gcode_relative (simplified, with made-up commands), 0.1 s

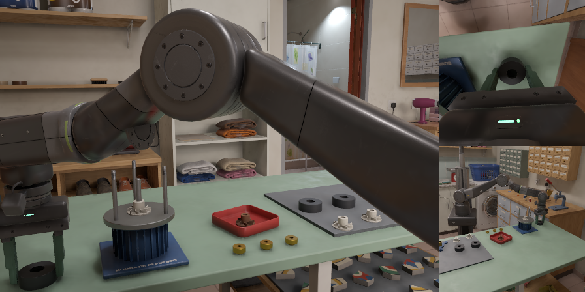R 409 665 19, 0 0 -100, -35 94 0, 57. Camera -165 350 318, 99 1 -16, 1 -100 -1

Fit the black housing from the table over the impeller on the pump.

G91 G1 X0.4 Y0.1 Z6.9 A0.0 B0.0 C0.0 S52.6
